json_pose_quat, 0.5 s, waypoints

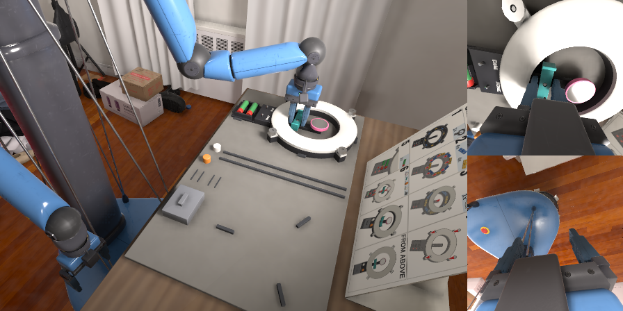R 136 -214 554, 0 0 -100, 0 -100 0, 94. L 474 403 797, 0 0 -100, 100 8 0, 30. Base. Camera 658 -408 1393, -32 65 -69, 88 47 3
{"right": {"position": [0.136, -0.214, 0.554], "rotation": [0.000, 1.000, 0.000, 0.000], "gripper": 0.094}, "left": {"position": [0.474, 0.403, 0.797], "rotation": [0.000, 0.678, 0.735, 0.001], "gripper": 0.030}, "base": [0.000, 0.000, 0.000]}

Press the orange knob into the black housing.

{"left": {"position": [0.474, 0.402, 0.812], "rotation": [0.001, 0.676, 0.737, 0.000], "gripper": 0.028}}
